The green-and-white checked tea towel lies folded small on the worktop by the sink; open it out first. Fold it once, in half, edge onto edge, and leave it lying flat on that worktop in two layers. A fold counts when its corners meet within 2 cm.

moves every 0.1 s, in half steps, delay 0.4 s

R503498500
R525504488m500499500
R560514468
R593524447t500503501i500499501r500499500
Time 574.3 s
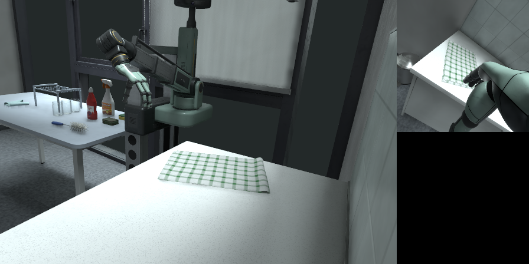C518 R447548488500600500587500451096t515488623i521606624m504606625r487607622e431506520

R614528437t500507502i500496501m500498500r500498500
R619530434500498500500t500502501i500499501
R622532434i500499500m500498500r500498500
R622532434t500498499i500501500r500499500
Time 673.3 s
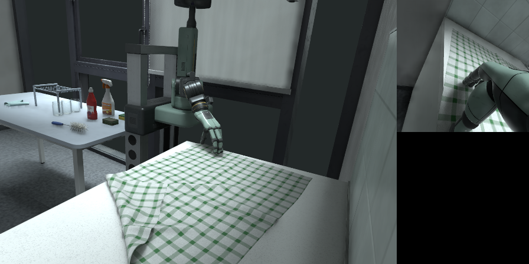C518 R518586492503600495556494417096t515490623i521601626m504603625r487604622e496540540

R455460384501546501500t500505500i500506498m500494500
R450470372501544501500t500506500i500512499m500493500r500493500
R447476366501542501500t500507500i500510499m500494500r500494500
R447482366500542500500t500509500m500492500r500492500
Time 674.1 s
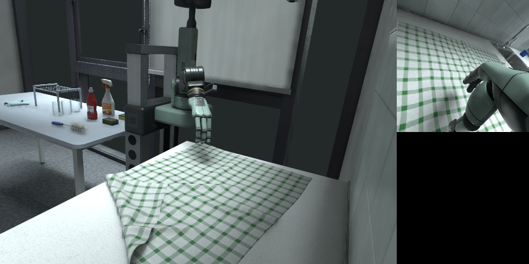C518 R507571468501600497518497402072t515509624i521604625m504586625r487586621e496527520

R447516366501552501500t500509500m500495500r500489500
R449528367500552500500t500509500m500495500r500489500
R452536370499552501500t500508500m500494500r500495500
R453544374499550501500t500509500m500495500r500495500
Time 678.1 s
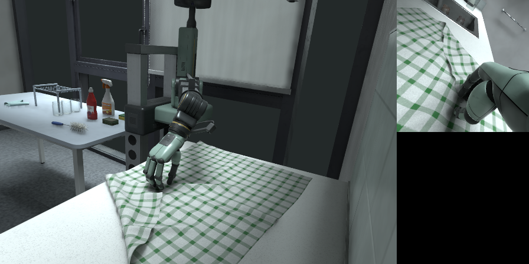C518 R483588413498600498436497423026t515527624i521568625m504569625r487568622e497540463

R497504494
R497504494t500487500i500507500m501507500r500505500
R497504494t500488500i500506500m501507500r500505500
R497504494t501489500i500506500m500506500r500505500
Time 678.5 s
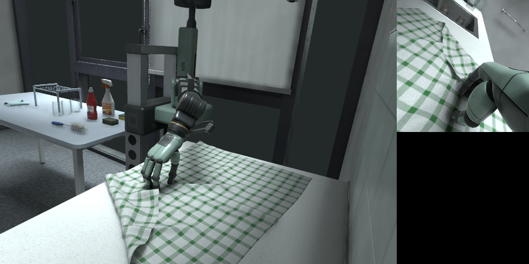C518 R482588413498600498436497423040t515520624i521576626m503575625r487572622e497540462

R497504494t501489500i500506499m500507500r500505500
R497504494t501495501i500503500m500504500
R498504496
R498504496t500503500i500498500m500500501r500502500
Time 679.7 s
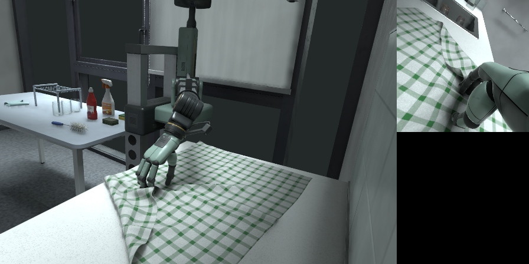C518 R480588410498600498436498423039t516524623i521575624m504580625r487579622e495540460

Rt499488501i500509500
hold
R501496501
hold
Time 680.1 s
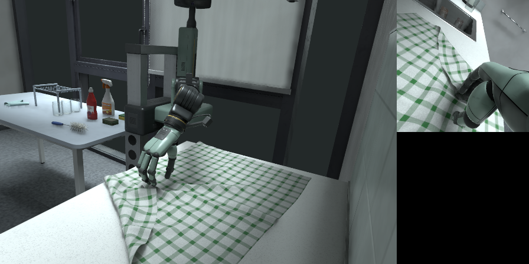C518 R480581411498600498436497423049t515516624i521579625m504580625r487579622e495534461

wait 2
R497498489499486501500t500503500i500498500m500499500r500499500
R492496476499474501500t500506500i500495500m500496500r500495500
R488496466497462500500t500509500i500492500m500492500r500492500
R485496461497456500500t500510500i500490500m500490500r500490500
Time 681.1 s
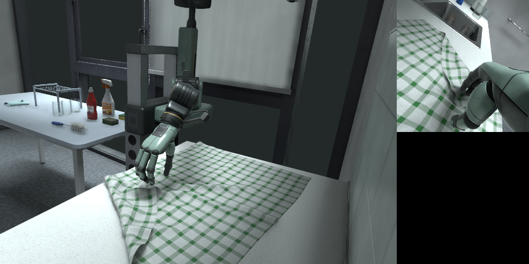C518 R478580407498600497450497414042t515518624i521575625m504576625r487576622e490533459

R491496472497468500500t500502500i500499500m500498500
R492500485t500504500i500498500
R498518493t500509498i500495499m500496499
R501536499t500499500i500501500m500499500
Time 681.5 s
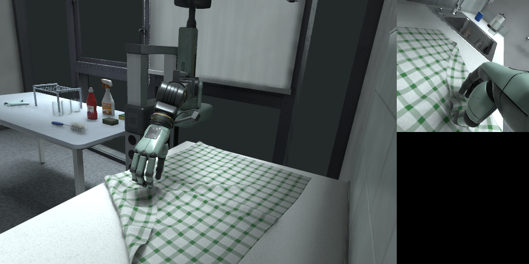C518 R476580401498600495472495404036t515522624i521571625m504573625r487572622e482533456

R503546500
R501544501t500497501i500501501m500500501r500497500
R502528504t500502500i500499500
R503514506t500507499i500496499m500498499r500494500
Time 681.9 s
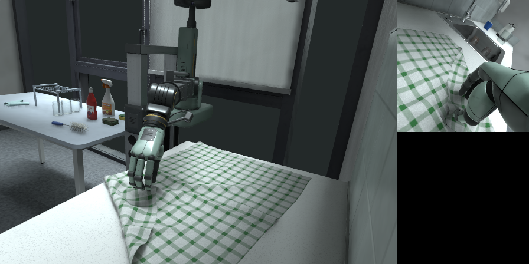C518 R475582399498600494480494402026t515528623i521568625m504570625r487572622e479535455

R504506507t500501500i500497500m500497500r500497500
R504502507t500501500i500499500m500499500r500496500
R503500508t500506499i500497500m500498500r500497500
R503500508t501513497i500493498m500496499r500497500
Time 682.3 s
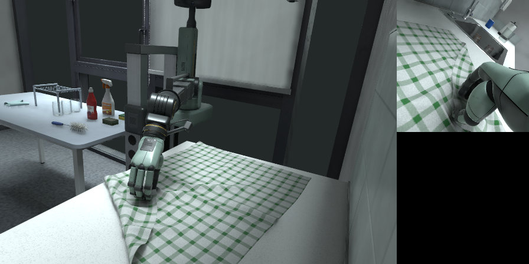C518 R475587399499600494480494402027t515527624i521568625m504569625r487568622e479540455

R503500508t501514496i499491498m500495499r500498500
R503500508t501511497i499493498m500495499r500497500
R503498511i500495499m500496499r500497500
R505498513t500504499m500497499r500497500
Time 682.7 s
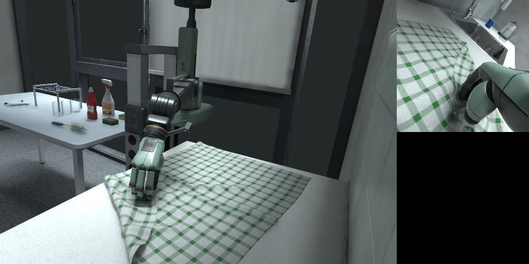C518 R475588400499600494480494402016t515534623i521564625m504566625r487564622e479541456

Rt500504499i500496499m500497499r500497500
Rt500505499i500496499m500497500
R503492506i500495499
R502482507t500505498m500498500r500498499
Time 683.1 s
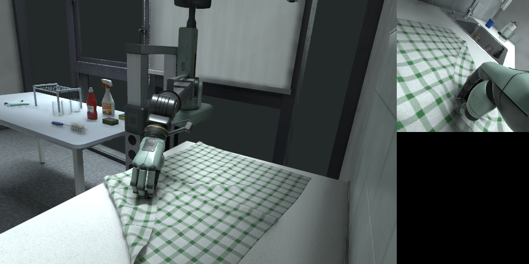C518 R475588402499600494480494402002t516543621i521558623m504561624r487560622e479541457

R502470507t500506498i499494499m500497500r500498500
R502460507r500498500
R502446507t501507498i500493498m500497499r500498500
R502440507m500497499r500498500
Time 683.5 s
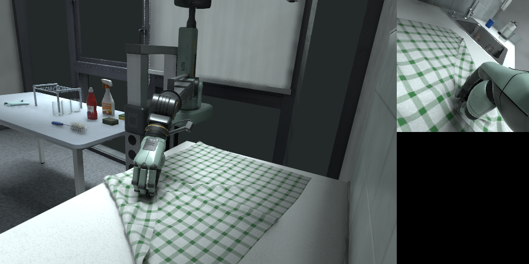C518 R476587403499600494480494402000t516543621i521558624m504559624r487557622e480540458

R503450506t501508497i500492497
Rt501508497m500497499r500498500
hold
hold
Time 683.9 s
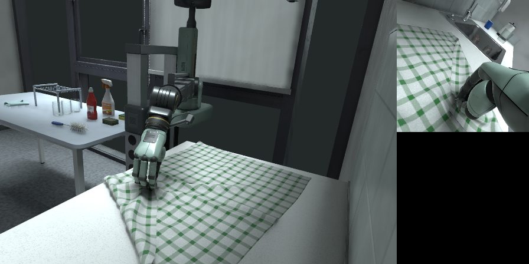C518 R476580404499600494480494402000t515544621i521557624m504557624r487555622e480534459

hold
hold
hold
R483478492496502502500
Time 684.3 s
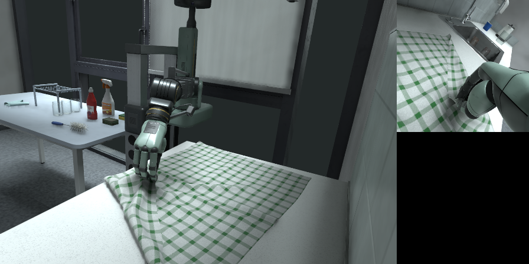C518 R476577404499600494480494402000t515544621i521557624m504556624r487553622e480531460

R463458481490506502500
R438442470485510502500
R422442463479510505500
R409454456473510508500
R401472454469510510500
R398488454462508511500
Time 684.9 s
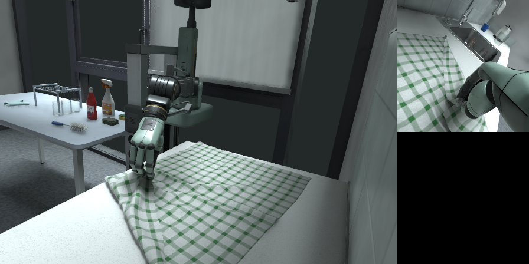C518 R471573402498600490478490403000t515544621i521557624m504556624r487553622e477528459

R395502454458508513500
R395512457454506514500
R397522458454506514500
R401536462454504514500
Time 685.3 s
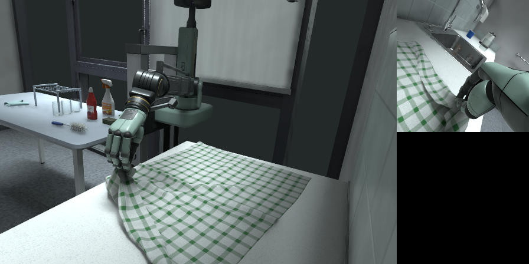C518 R457567394493597476473475407000t515544621i521557624m504556624r487553622e467528457

R405554466455504516500
R417568472459502514500
R428576477464502513500
R444572484469502510500
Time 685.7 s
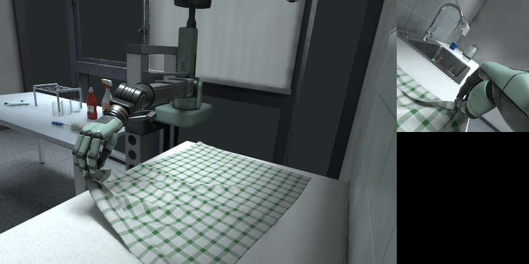C518 R440569386486588455473452416000t515544621i521557624m504556624r487553622e456540458

R459564489475500509500
R476542494
hold
hold
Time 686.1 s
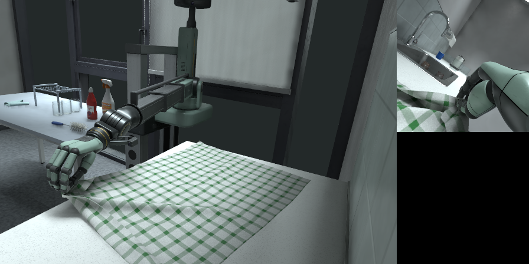C518 R428580381479576438476435428000t515544621i521557624m504556624r487553622e447559458

hold
hold
hold
hold
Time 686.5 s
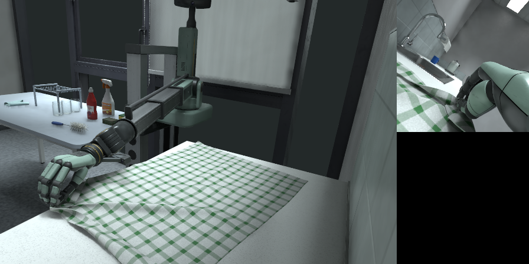C518 R424585380478571433478429433000t515544621i521557624m504556624r487553622e444567458

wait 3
R503496503
hold
hold
R506472508504500498500
R510448512508498497500
R518420522513496495500
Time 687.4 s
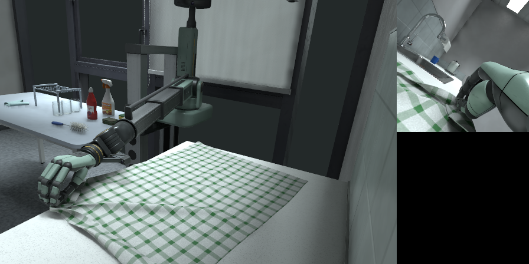C518 R424585380477571433478429433000t515544621i521557624m504556624r487553622e444567458

R525402532518494495500
R534386540522492494500
R540378548525490493500
R546376554527490492500
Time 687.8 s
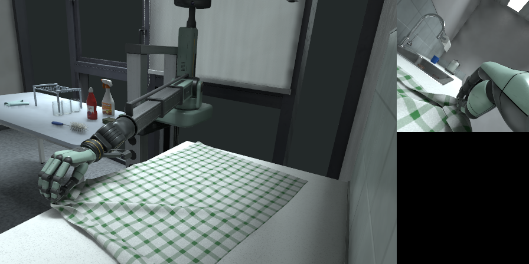C518 R425580382479573435477432430000t515544621i521557624m504556624r487553622e445560460

R549380559527488492500
R552384565528488491500
R558390570528488493500
R562396574528486493500
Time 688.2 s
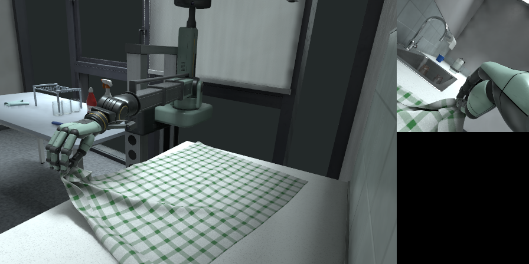C518 R430563389483581444478442422000t515544621i521557624m504556624r487553622e447539464

R566402578528486493500
R571410582530484495500
R575422587528484496500
R581432592528482496500
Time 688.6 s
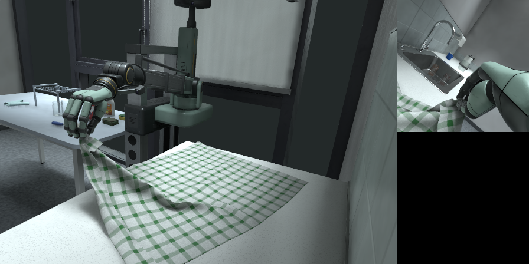C518 R439546399490589456481455413000t515544621i521557624m504556624r487553622e451518471

R583442596527480498500
R583452599525478496500
R584460600524476498500
R587470603524476498500
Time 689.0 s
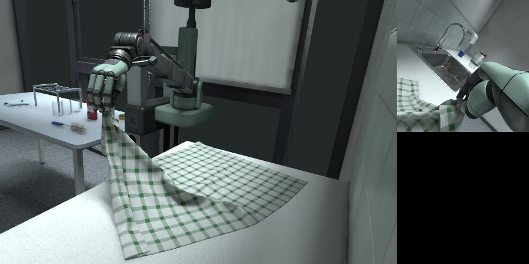C518 R450534413495595469488468406000t515544621i521557624m504556624r487553622e456502479

R589482604523474499500
R589494604521474501500
R589508604521472501500
R589516604520472502500
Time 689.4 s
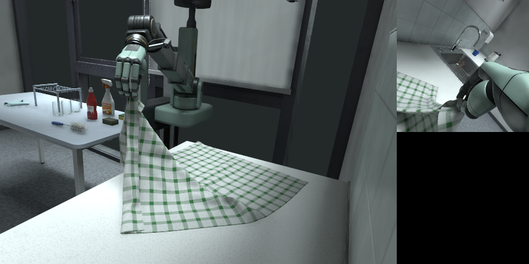C518 R462528429500598481499481402000t515544621i521557624m504556624r487553622e463492489

R587524603520472502500
R584532603519472504500
R584542600519474504500
R583552599516474504500
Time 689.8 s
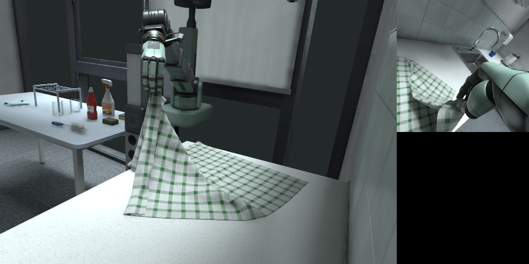C518 R475528445501600491513491401000t515544621i521557624m504556624r487553622e471489499

R578562595516476504500
R574574591516476504500
R568584585514478505500
R565592580513478504500
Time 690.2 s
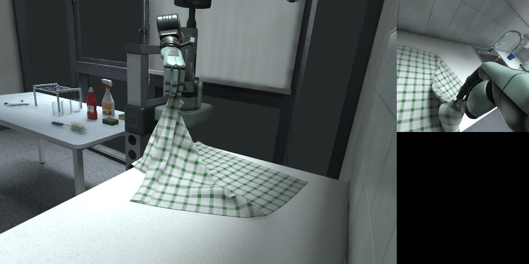C518 R488534461499600501527501404000t515544621i521557624m504556624r487553622e479493509

R562596577512480505500
R558600573512480505500
R553604566510482504500
R546600556510484504500
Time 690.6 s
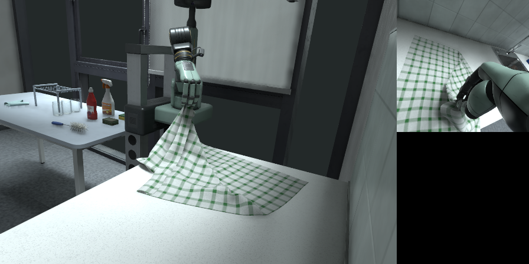C518 R500548477496600508540509409000t515544621i521557624m504556624r487553622e487502518

R536590547509488503500
R528570534506492503500
R516544521
hold
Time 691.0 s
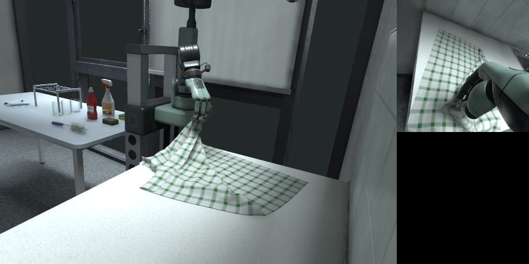C518 R507562486493599513547515413000t515544621i521557624m504556624r487553622e493515525

hold
hold
hold
hold
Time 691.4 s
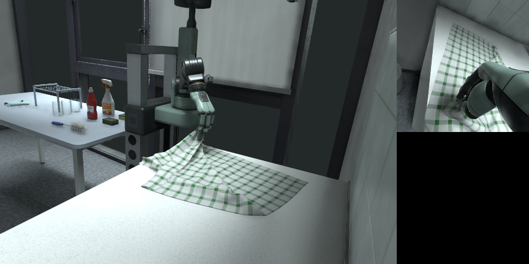C518 R510571490491599515550517415000t515544621i521557624m504556624r487553622e496522528

hold
hold
R500500500
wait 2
R490474485
R476448470499502499500
R462422453
R451408444497504497500
R447404437496504499500
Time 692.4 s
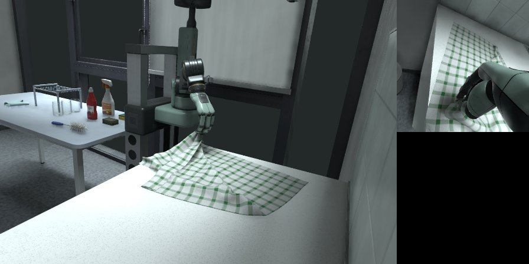C518 R510571490491599515550517415000t515544621i521557624m504556624r487553622e496522528

R442404433494506497500
R441408428494506497500
R439410427494508497500
R438414423494510497500
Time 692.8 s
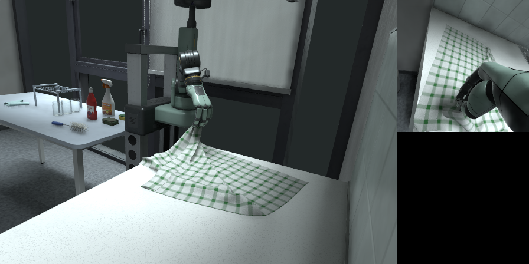C518 R504560484492599514549516414000t515544621i521557624m504556624r487553622e490512521

R438416420494512497500
R435422417494512497500
R433426413491512497500
R429434412491512497500
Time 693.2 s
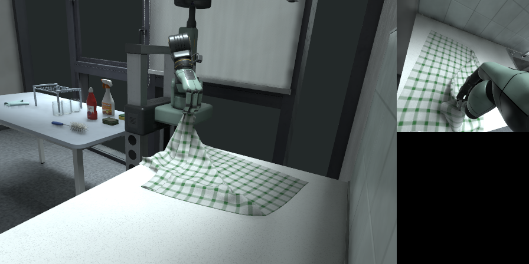C518 R495546473494599511546513412000t515544621i521557624m504556624r487553622e482500511

R427444408491512497500
R423450406491510497500
R425456405491510497500
R423462406491508497500
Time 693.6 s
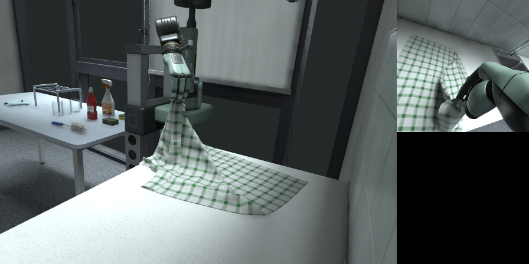C518 R485534460497600508541509409000t515544621i521557624m504556624r487553622e473490500

R425468408493508499500
R431474416493506499500
R445482433494506500500
R476494470497502500500
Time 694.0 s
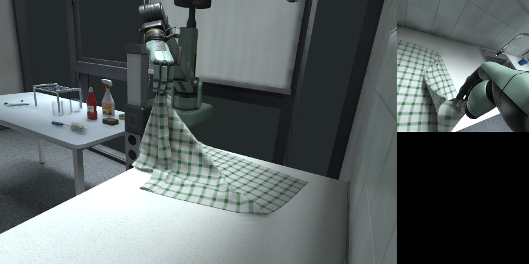C518 R473526445499600504536504407000t515544621i521557624m504556624r487553622e463484488

R509506508501496501500
R541518544507490504500
R560528567512486505500
R569538578516484507500
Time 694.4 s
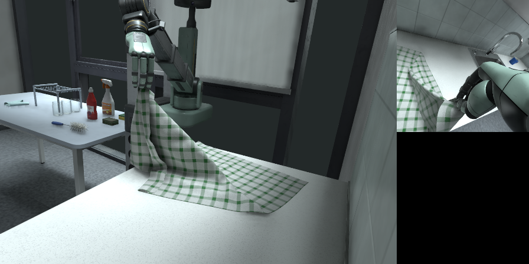C518 R463523432500600501532501405000t515544621i521557624m504556624r487553622e455482479

R574548582520484508500
R574556582522482509500
R571562580523482511500
R568566580524480512500
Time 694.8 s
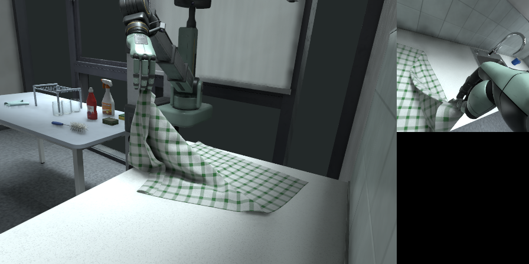C518 R469527440497600505538506408000t515544621i521557624m504556624r487553622e461484484

R566570578526480513500
R565574577526480513500
R563576576525480515500
R562578574525480515500
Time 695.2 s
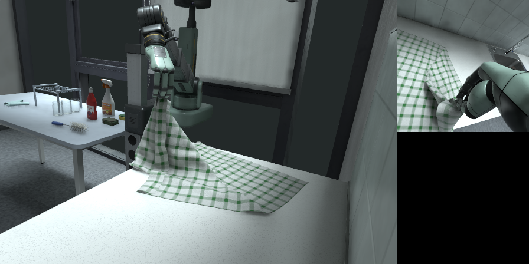C518 R478535451492599515545517412000t515544621i521557624m504556624r487553622e471490490

R561580573525480518500
R561584573525480518500
R558584573525480520500
R556584574526480522500
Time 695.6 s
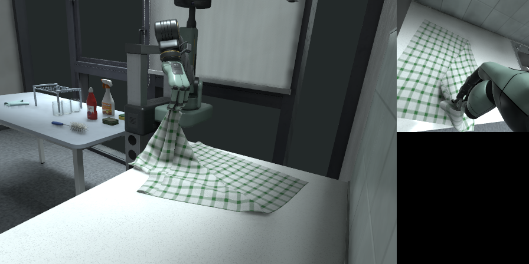C518 R487546463483595526552531420000t515544621i521557624m504556624r487553622e481499494

R556584574526480522500
R553580572528482523500
R550576569525482523500
R545566561523486522500
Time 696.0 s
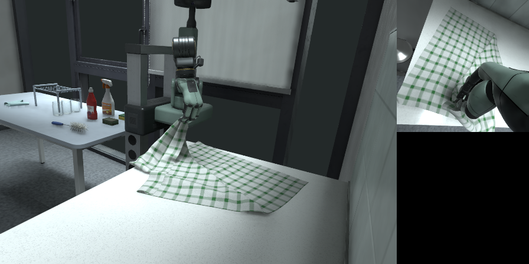C518 R496559475470589536556546431000t515544621i521557624m504556624r487553622e494510498

R536554550519488518500
R524536533513492512500
hold
R506506508
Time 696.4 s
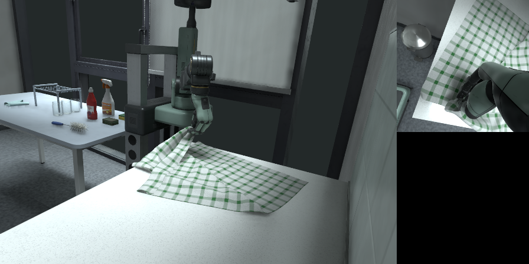C518 R503571486456579544555562444000t515544621i521557624m504556624r487553622e506521502

hold
R501500501
hold
hold
